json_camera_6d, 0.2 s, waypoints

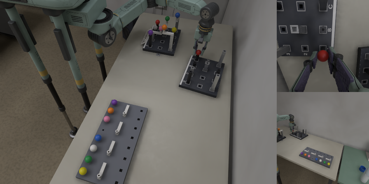R 345 -232 1196, 2 63 78, -92 -30 26, 27. Base. Camera 876, -1 -63 -78
{"arm": {"position": [0.345, -0.232, 1.196], "rotation": [-0.395, 0.719, -0.572, -0.918, -0.298, 0.260], "gripper": 0.027}, "base": [0.000, 0.000, 0.000]}

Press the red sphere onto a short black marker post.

{"arm": {"position": [0.345, -0.225, 1.204], "rotation": [-0.396, 0.719, -0.572, -0.918, -0.299, 0.259], "gripper": 0.001}, "base": [0.000, 0.001, 0.000]}
